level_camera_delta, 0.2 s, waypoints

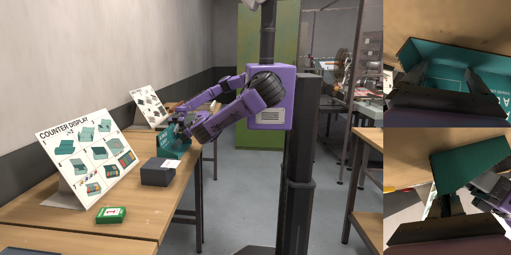R -120 414 1388, -21 37 -90, 97 -3 -24, 20. L -94 471 1363, -70 69 19, -26 0 -97, 91. Base. Camera 1374, -1 27 96, 100 3 0

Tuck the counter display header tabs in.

R506505497500499498490 L487504498500496501499 B500500500
